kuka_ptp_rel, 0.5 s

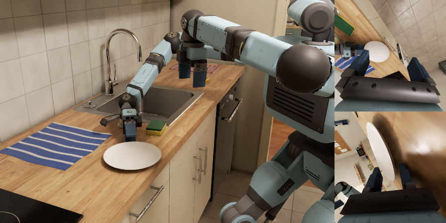R joints 96 47 -124 89 -5 34 -9, 665 -230 944, 18 85 -50, -10 -49 -87, 43. L joints 106 10 -85 93 -73 97 -96, 508 -54 1203, 0 0 -100, 0 100 0, 94. Torso joints 288. Camera 956 846 1485, -35 -86 -37, -93 37 1

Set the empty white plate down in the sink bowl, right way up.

R: PTP_REL {A1 -0.40, A2 -2.46, A3 0.33, A4 -0.48, A5 0.39, A6 -1.62, A7 0.76}
R: GRIP(43.7)
L: PTP_REL {A1 -0.06, A2 0.06, A3 -0.03, A4 -0.02, A5 -0.03, A6 -0.03, A7 -0.08}
